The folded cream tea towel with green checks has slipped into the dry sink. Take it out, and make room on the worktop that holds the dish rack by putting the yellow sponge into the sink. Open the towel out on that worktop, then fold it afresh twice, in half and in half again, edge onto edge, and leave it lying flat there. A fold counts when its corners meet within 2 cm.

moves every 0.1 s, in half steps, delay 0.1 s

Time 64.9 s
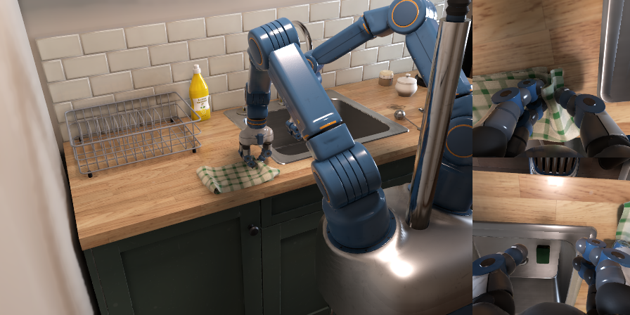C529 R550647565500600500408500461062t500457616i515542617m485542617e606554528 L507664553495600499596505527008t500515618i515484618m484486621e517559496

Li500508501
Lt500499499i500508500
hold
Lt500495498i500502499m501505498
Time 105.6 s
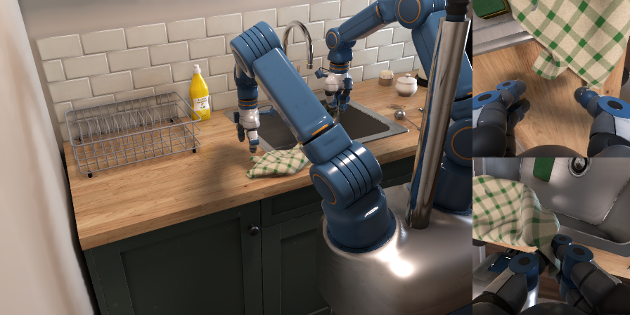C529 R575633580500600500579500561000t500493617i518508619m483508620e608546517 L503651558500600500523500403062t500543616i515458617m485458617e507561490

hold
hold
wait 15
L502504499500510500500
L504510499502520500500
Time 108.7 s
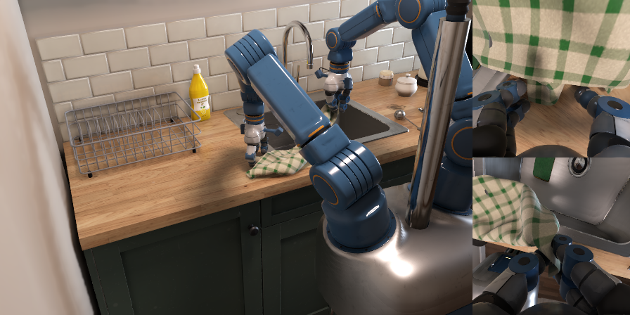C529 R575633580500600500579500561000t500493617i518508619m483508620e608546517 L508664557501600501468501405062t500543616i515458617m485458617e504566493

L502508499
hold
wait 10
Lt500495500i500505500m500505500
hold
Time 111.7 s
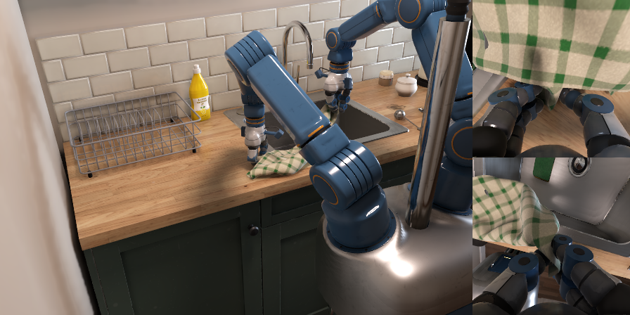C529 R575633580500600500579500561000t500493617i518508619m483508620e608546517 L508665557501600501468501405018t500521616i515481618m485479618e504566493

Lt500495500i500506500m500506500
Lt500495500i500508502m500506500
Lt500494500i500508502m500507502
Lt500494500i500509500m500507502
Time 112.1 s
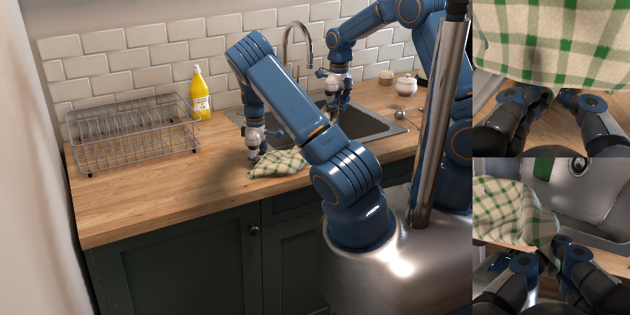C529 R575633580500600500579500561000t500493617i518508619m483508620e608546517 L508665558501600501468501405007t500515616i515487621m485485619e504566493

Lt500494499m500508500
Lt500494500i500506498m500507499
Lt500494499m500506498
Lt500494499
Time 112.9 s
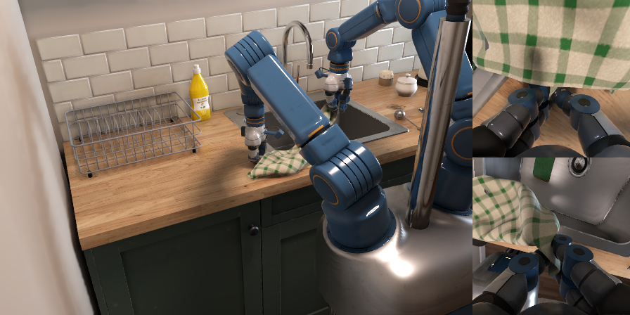C529 R575633580500600500579500561000t500493617i518508619m483508620e608546517 L508665557501600501468501405000t500512617i515490620m485492619e504566493

Lt500488494i500508496m500506497
Lt500483490i500512493m500510494
Lt500482488i500514492m500513492
Lm501513492
hold
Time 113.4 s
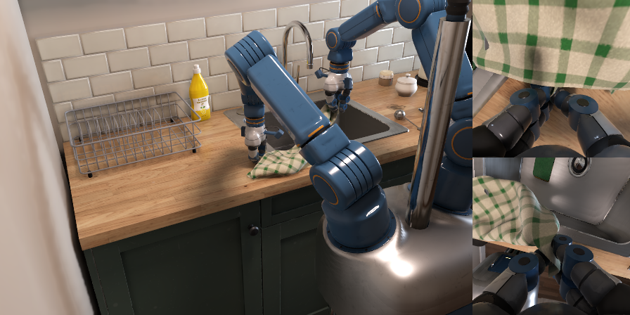C529 R575633580500600500579500561000t500493617i518508619m483508620e608546517 L508665557501600501468501405000t500509616i516492620m483493619e504566493

Lm502511494
hold
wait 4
Lt500481488i499515491m502511493
hold
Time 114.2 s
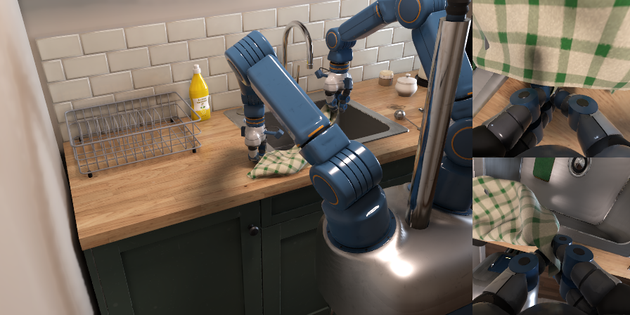C529 R575633580500600500579500561000t500493617i518508619m483508620e608546517 L508665557501600501468501405000t500509616i516492620m482495618e504566493

hold
Li499516491
L500500500t500482487
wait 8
L496494501
L489486503
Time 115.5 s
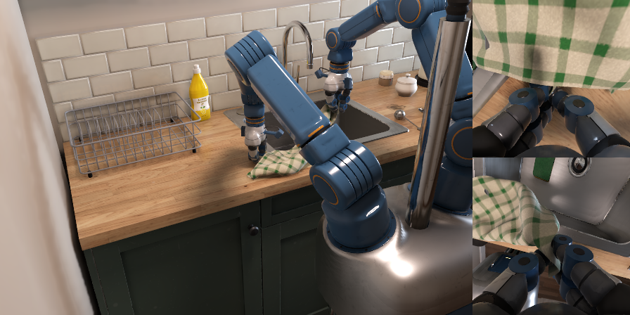C529 R575633580500600500579500561000t500493617i518508619m483508620e608546517 L508664557501600501468501405000t500507617i516491620m482495618e504566493

L482478506
L478472507
L474464506
L470458503
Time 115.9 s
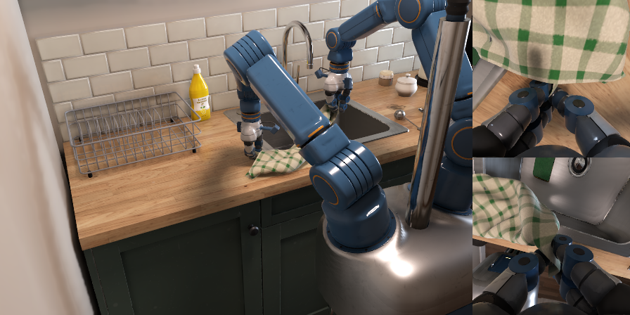C529 R575633580500600500579500561000t500493617i518508619m483508620e608546517 L503659559501600501468501405000t500507617i516491620m482495618e503565491

L468456503
L467458502
L472464504
L483474502
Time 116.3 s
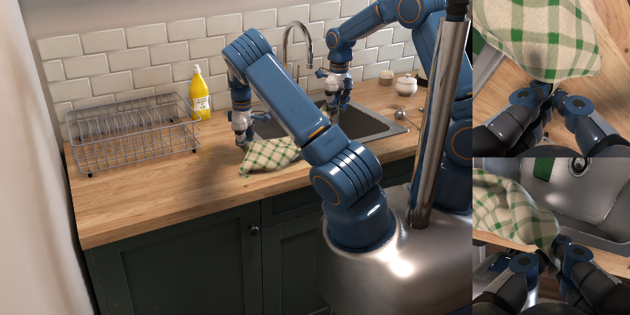C529 R575633580500600500579500561000t500493617i518508619m483508620e608546517 L497651560501600501468501405000t500507617i516491620m482495618e503564489

L492486500
hold
L500500500
hold
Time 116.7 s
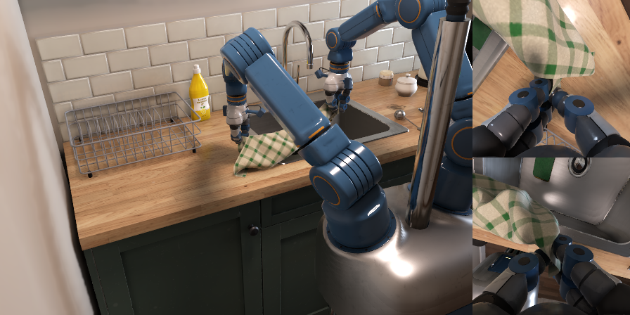C529 R575633580500600500579500561000t500493617i518508619m483508620e608546517 L495647560501600501468501405000t500507617i516491620m482495618e502563488

hold
hold
hold
hold
Ri497487493
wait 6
R495488497 L500500498503498497500
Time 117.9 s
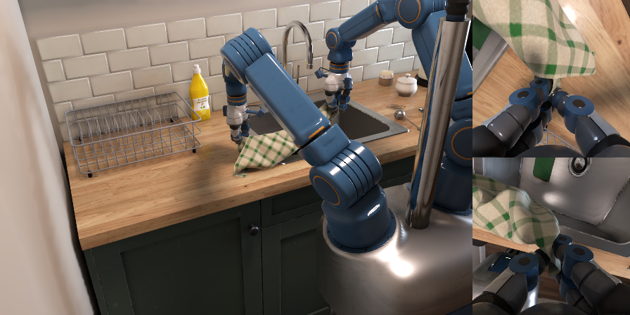C529 R575633580500600500579500561000t500493617i518508619m483508620e608546517 L495647560501600501468501405000t500507617i516491620m482495618e502564488

R487474495 L500500498504496491500
R476452488 L499500496506496485500
R467436484 L499502494510494478500
R463426485 L502502492511494474500
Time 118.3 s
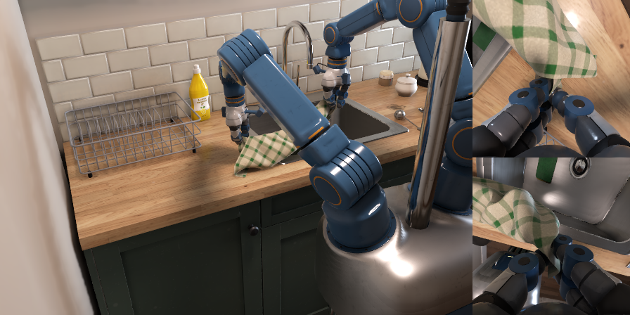C529 R572627579500600500579500561000t500493617i518508619m483508620e608545516 L495648560507600504471506405000t500507617i516491620m482495618e500564487

R461424482 L502502492509494473500
R459424482 L501502494509492473500
R459424484 L501504494509492471500
R453428480 L501504494509494471500
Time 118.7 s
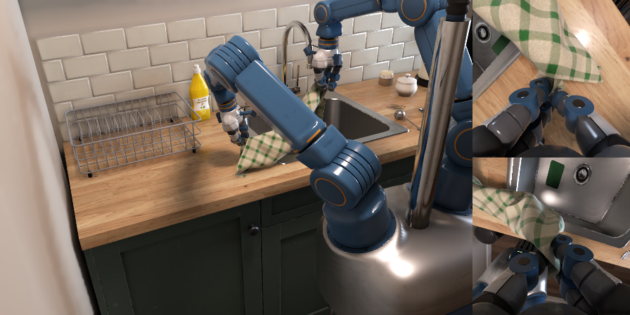C529 R562608575500600500579500561000t500493617i518508619m483508620e606544511 L495648558529595513480519404000t500507617i516491620m482495618e493568481

R447434479 L499504494507494473500
R444438478 L499502494507494471500
R442438476 L501502494507494471500
R442440476 L501504494507494473500
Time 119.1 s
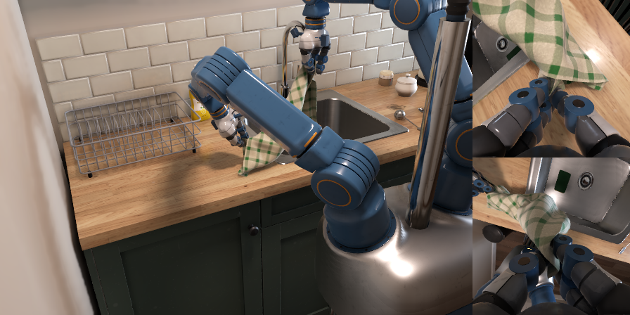C529 R550593570500600500579500561000t500493617i518508619m483508620e599546511 L495649557548585520490528405000t500507617i516491620m482495618e486573477

R442442476501498502500 L501502494506494475500
R440450477506492508500 L501502496505496481500
R440456477509486513500 L501502496503498488500
R440462475512482517500
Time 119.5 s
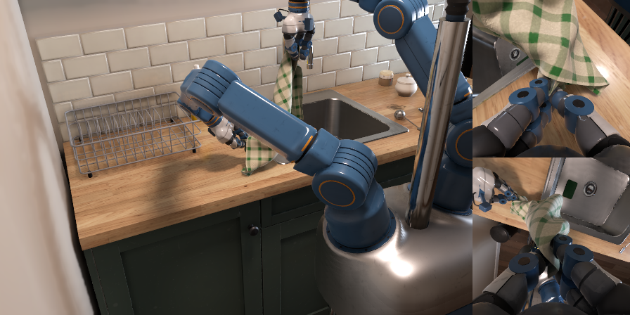C529 R538582565497600503577500563000t500493617i518508619m483508620e592550511 L495650556560576525498533406000t500507617i516491620m482495618e483577475

R438466475516480520500 L502498499500500498500
R440466475518480521500
R446470478518480519500 L500500500
R459478484515484514500
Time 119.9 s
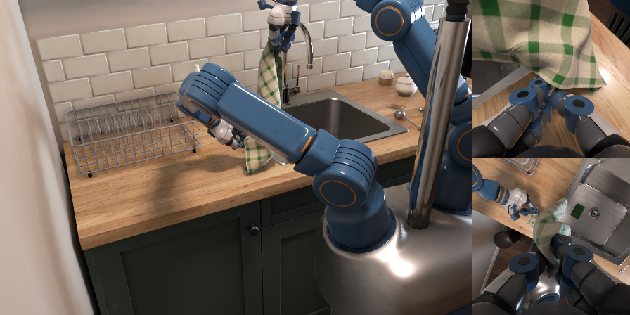C529 R523574559480597514565503576000t500493617i518508619m483508620e590549506 L495650556562574526499533406000t500507617i516491620m482495618e482578474

R474486489510486509500
R489494495510470500500
R499498498514452493500
R502498500517444490500
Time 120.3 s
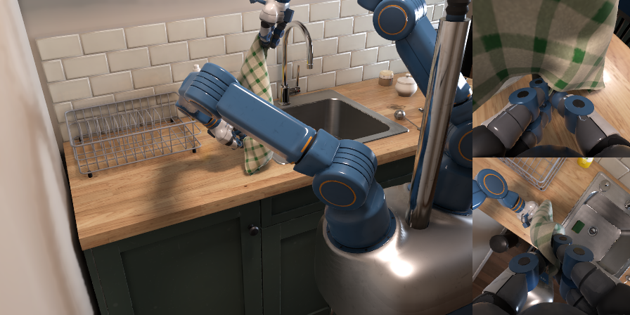C529 R518571557474595518549497587000t500493617i518508619m483508620e591548505 L495650556562574526499533406000t500507617i516491620m482495618e482578474

R500498500517442490500
R500500500515442489500
R500500498515442489500
R502498499517444488500
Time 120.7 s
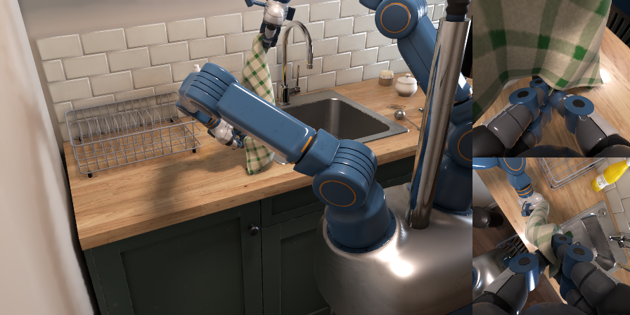C529 R518571557474595518511485598000t500493617i518507619m483508620e591548506 L495650556562574526499533406000t500507617i516491620m482495618e482578474

R502498499517444488500
R500500500515442489500
R500500500515442489500
R500500500515442489500
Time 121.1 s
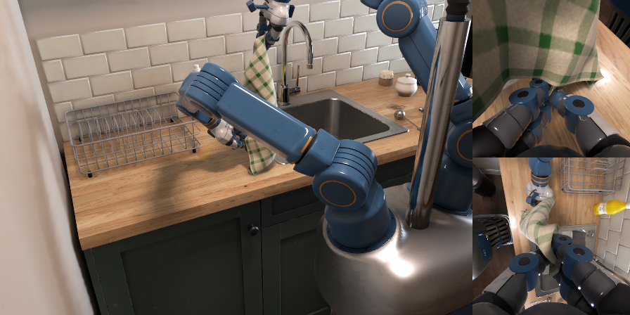C529 R518571557474595518461472588000t500493617i518507619m483508620e592548508 L495650556562574526499533406000t500507617i516491620m482495618e482578474

R500498498515442489500
R500498498517442490500e498502500
R500500498517442490500
R500500498515442487500
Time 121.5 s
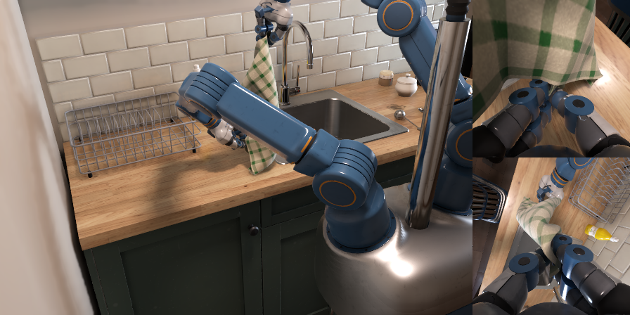C529 R518571557474595518425468558000t500493617i518507619m483508620e593549508 L495650556562574526499533406000t500507617i516491620m482495618e482578474

R500498500515442487500
R500500500515442489500
R500500498515442489500
R502498499517442490500
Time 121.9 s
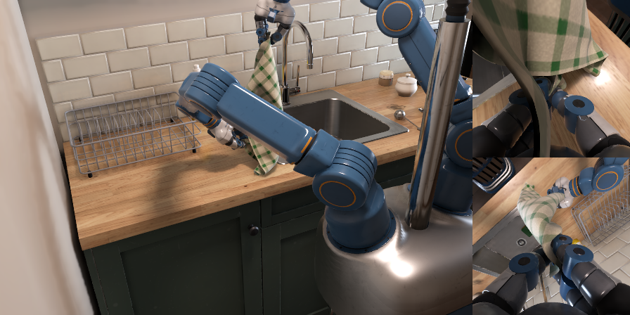C529 R518571557474595518405471515000t500493617i518507619m483508620e593549510 L495650556562574526499533406000t500507617i516491620m482495618e482578474

R500498500517442490500
R500500500515442489500
R500500498515446489500
R500498498510468494500
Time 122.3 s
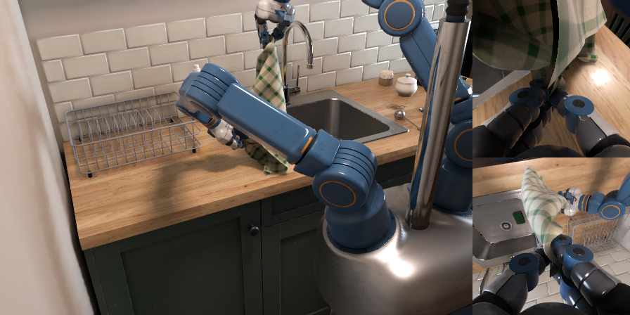C529 R518571557474595518407480469000t500493617i518507619m483508620e594550511 L495650556562574526499533406000t500507617i516491620m482495618e482578474

R502498499502490499500
hold
R500500500
hold
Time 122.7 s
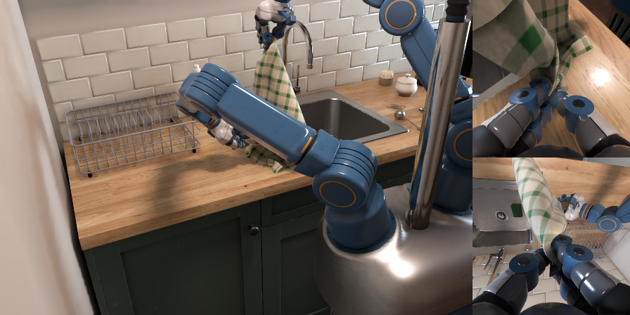C529 R518571557474595518410483460000t500493617i518507619m483508620e594550511 L495650556562574526499533406000t500507617i516491620m482495618e482578474

hold
hold
hold
hold
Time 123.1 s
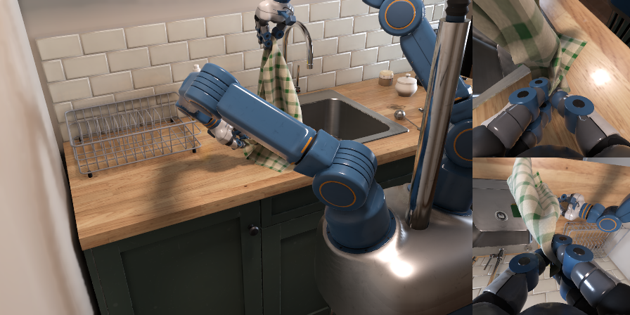C529 R518571557474595518410483460000t500493617i518507619m483508620e594550511 L495650556562574526499533406000t500507617i516491620m482495618e482578474

hold
hold
hold
hold
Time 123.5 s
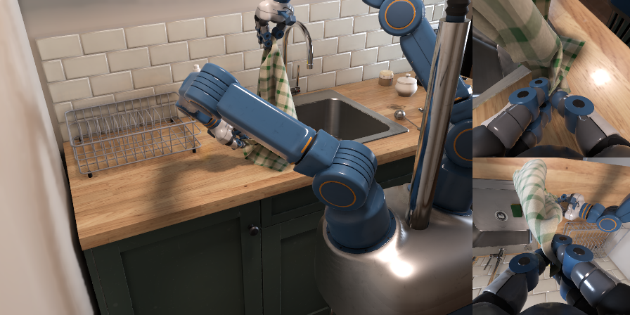C529 R518571557474595518410483460000t500493617i518507619m483508620e594550511 L495650556562574526499533406000t500507617i516491620m482495618e482578474

hold
hold
hold
hold
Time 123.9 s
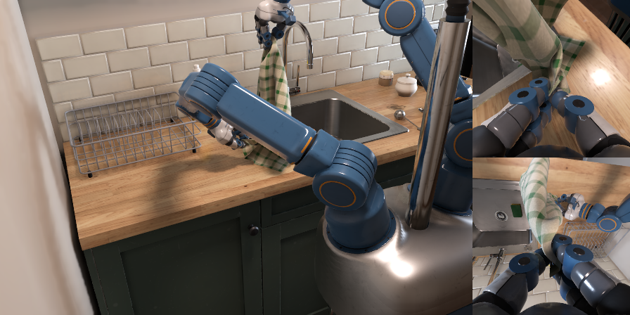C529 R518571557474595518410483460000t500493617i518507619m483508620e594550511 L495650556562574526499533406000t500507617i516491620m482495618e482578474

hold
hold
hold
R500500498 L491496494500498502500
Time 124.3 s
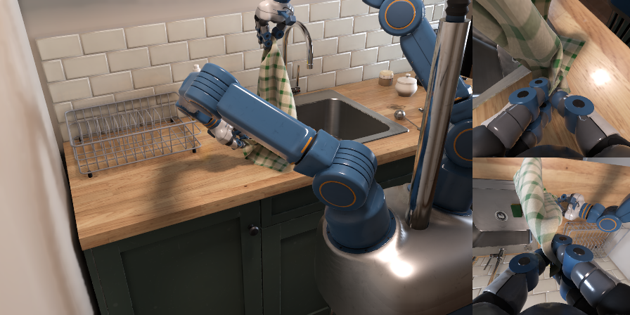C529 R518571557474595518410483460000t500493617i518507619m483508620e594550511 L495650556562574526499533406000t500507617i516491620m482495618e482578474

R499502496500500498500 L481490487497498505500
R498506491499500498500 L466482477492496508500
R497510489497500497500 L452476470489494512500
R497512487497500497500 L437470462488494516500
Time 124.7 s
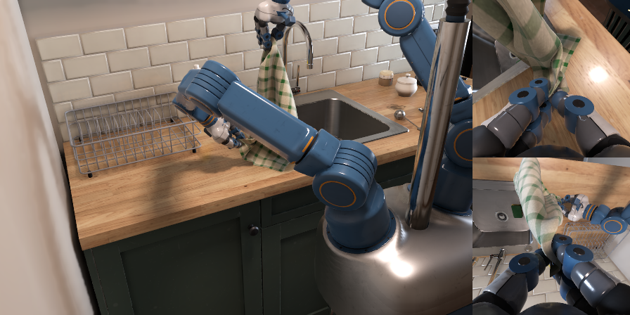C529 R518572556475595517410484460000t500493617i518507619m483508620e593550511 L489647552557578524500529404000t500507617i516491620m482495618e484574472

R495512486497500495500 L430464456487492518500
R495512486497498495500 L429464454485492519500
R493514486497498497500 L427466453485492519500
R496514485495500497500 L430464456487492519500
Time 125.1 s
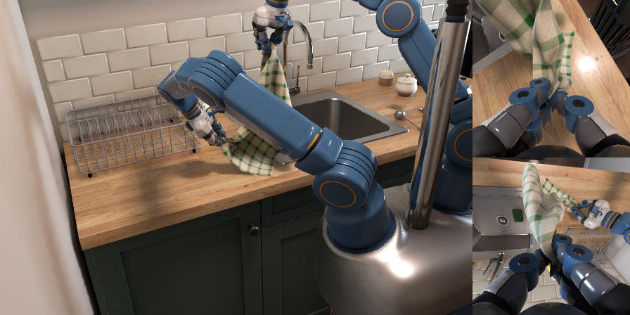C529 R517575554478596515409485460000t500493617i518507619m483508620e592550511 L476641544546586520502521402000t500507617i516491620m482495618e486569469

R496514485495500495500 L433460455487490519500e506484483
R494516484496500493500 L439456456487490518500
R494518484496500493500 L445452456488490516500
R494520484496500493500 L455444458490490514500
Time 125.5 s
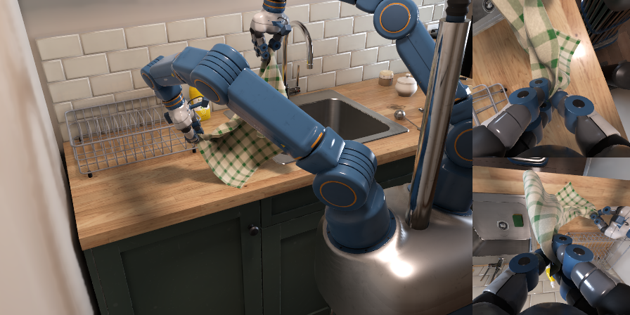C529 R515579550482598511409488461000t500494617i518507619m483508620e589552510 L459631533531594513508511401000t500507617i517491620m482495618e488564465

R496522483496500493500 L460438459490488514500
R496522481494500492500 L463436458490488514500
R496522483494500490500 L463438458490490514500
R494522484494500490500 L462438460492490515500
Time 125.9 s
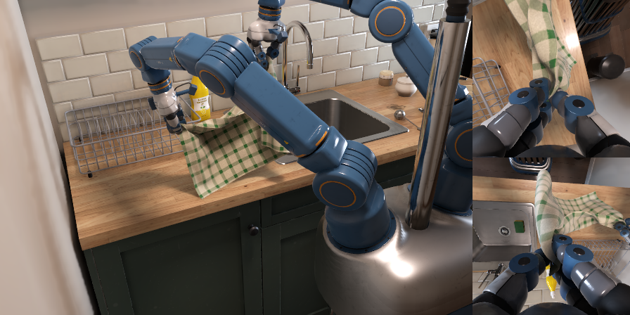C529 R514584546488599507408492461000t500494617i518507619m483508620e586554510 L450617523519598508516505401000t500507617i517491620m482495618e492560462

R494524482494500490500 L462436460492488515500
R495524480496500493500 L465436458492488515500
R496522483496500493500 L465438458492488515500
R496520485494500492500 L468444463493490513500
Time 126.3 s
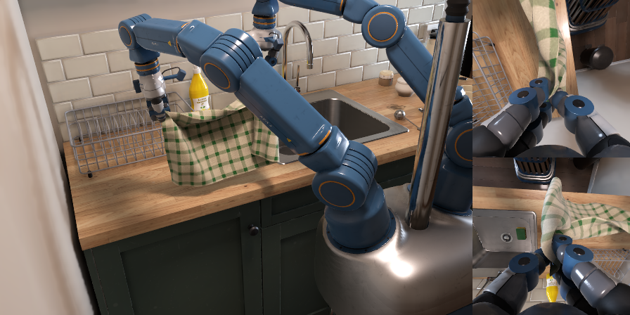C529 R513589543495600503408497461000t500494617i518507619m483508620e583556510 L442603514508600504524502403000t500507617i517491620m482495618e494557460

R495516486496500493500 L472454471493492511500
R498512491497500495500 L479468478496494507500
R499506494499500498500 L487480485499496504500
L496490493
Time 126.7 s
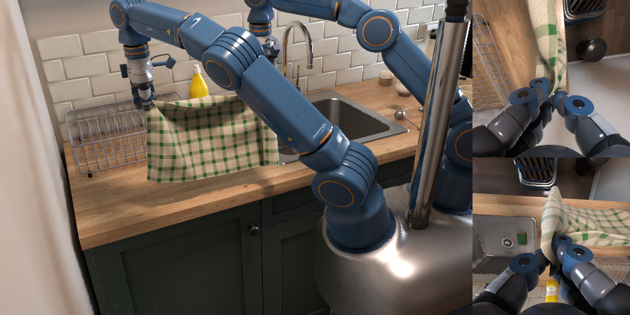C529 R512593540500600500408500461000t500494617i518507619m483508620e580558510 L436594508501600501530500405000t500507617i517491620m482495618e494557461

L500496498498500501500
R500500500
hold
hold
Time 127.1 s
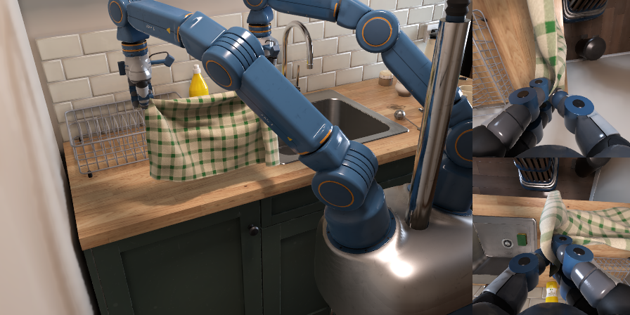C529 R512593540500600500408500461000t500494617i518507619m483508620e580558510 L436593508500600500530500405000t500507617i517491620m482495618e494557461

hold
hold
hold
hold
